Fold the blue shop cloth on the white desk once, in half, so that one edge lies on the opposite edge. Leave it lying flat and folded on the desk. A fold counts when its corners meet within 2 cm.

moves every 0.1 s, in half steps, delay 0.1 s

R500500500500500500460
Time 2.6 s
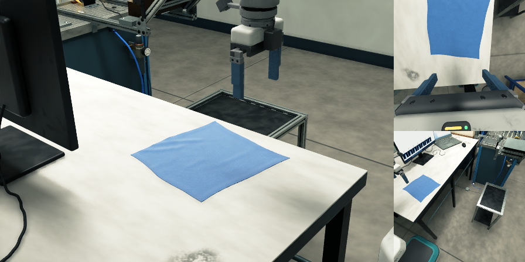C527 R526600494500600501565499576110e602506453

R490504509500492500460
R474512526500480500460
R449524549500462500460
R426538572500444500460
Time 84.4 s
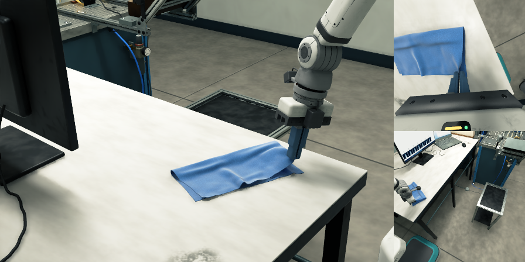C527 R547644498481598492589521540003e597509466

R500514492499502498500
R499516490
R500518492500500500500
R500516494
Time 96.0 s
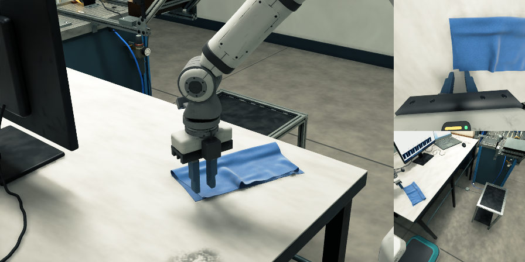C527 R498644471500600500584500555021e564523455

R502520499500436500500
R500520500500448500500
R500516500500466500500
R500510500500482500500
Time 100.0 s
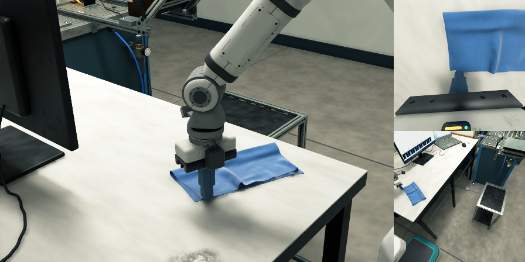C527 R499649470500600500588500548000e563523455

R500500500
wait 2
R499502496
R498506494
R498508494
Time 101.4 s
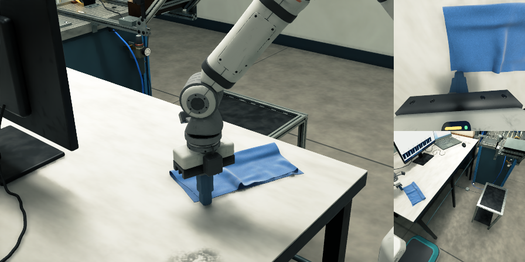C527 R498651468500600500588500548000e561525455

R491504496
R491504496
R493504496
hold
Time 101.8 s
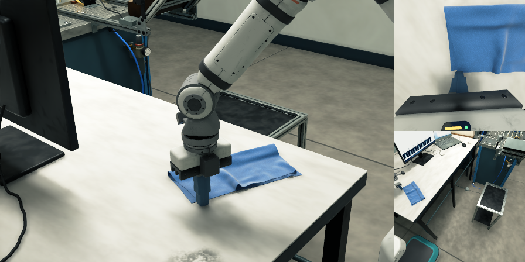C527 R497651468501600500588500548000e560526455

hold
hold
R499498498
R498492499500498500514
R496482499
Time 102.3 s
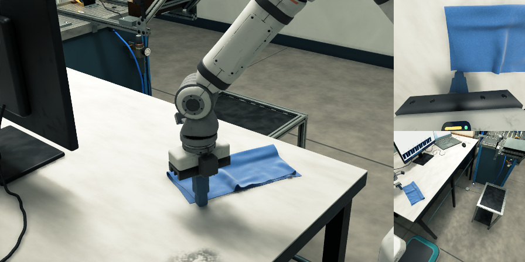C527 R496651467501600500588499548000e560526454

R496472501500500500530
R495470505500502500500
R492474508500504500520
R492482508500506500500
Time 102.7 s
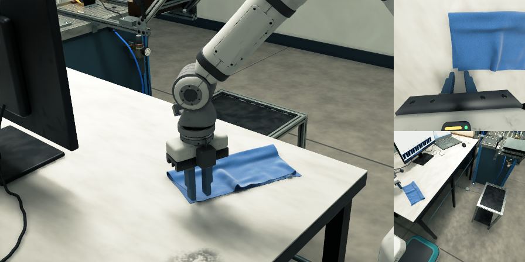C527 R495645468501600500588499548027e562524454

R493488504
hold
R500498500
hold
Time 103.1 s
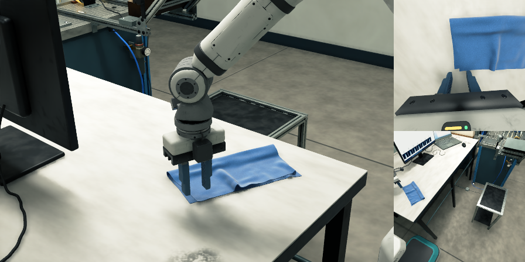C527 R494643469501600500589499546034e563524454

hold
R502478501500502500540
R507454502498504501540
R524424504499504502540
R545406504500504500540
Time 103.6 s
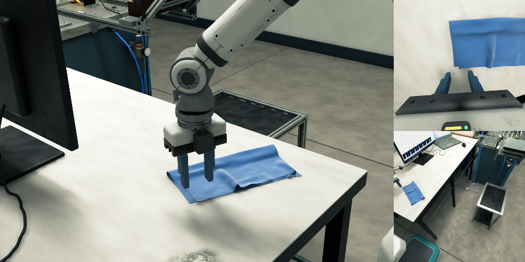C527 R495637469500600499590500544046e565522454

R569404508500504500540
R586420510500504500540
R592444510500504500540
R590464511499504498533
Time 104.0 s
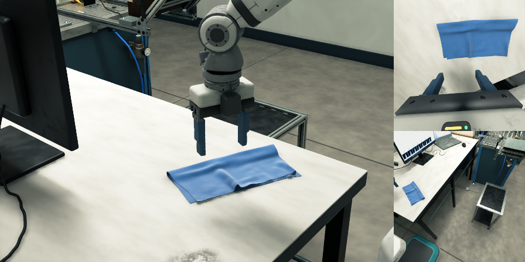C527 R510619471499600500591501541082e583511452

R571482508
R550492507
R526498503
R511500501
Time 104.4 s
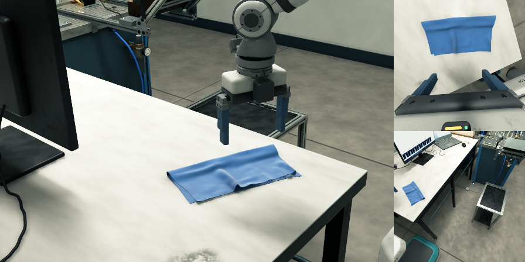C527 R523616472500600499592501540110e597507450

hold
hold
hold
hold
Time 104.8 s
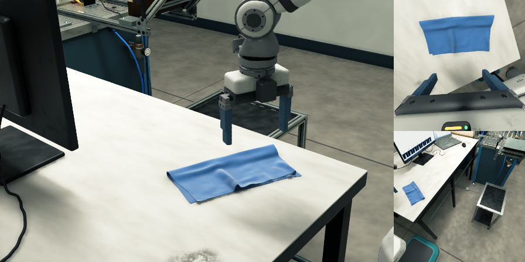C527 R523616472500600499592500540110e598506450

hold
hold
hold
hold
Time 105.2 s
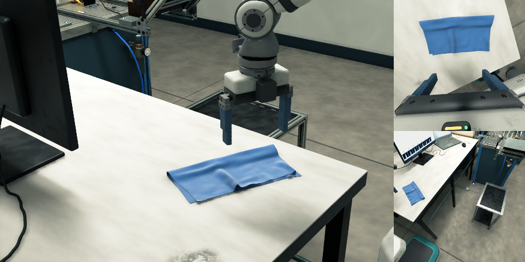C527 R523616472500600499592500540110e598506450

done
